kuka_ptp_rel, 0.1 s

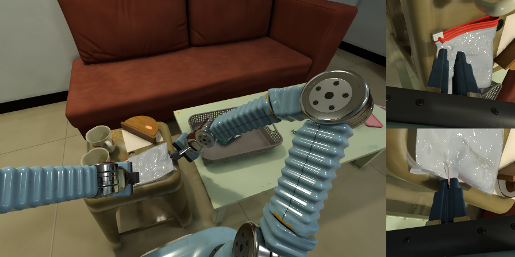R joints 37 23 42 132 -47 10 94, 477 -126 470, 39 43 -81, 68 46 57, 2. L joints -22 16 9 140 -83 24 -3, 421 43 498, 48 -17 -86, 83 -23 51, 12. Torso joints 155. Camera 48 -31 1061, 65 -26 -71, -37 -93 0

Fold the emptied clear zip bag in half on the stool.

R: GRIP(0.5)
L: PTP_REL {A1 1.40, A2 -0.25, A3 0.90, A4 -0.45, A5 3.35, A6 -1.47, A7 -7.60}
